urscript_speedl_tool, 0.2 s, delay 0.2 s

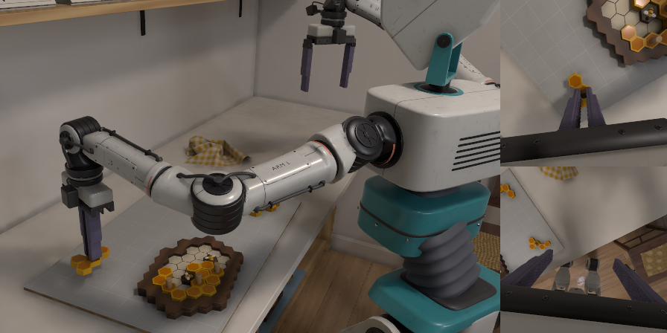R 231 322 1294, 0 100 0, 87 0 48, 128. L -297 578 805, 0 100 0, 68 1 -73, 11. Base. Camera 650, 2 41 91, 100 -5 0

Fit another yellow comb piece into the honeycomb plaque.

speedl(in_tool([0.000, 0.000, 0.000, 0.00, 0.00, 0.00]), a=5) # right
rq_move(0) # right
speedl(in_tool([0.119, 0.118, -0.005, 0.01, -0.02, -1.81]), a=5) # left
rq_move(244) # left
set_base([0.000, 0.000, 0.00])
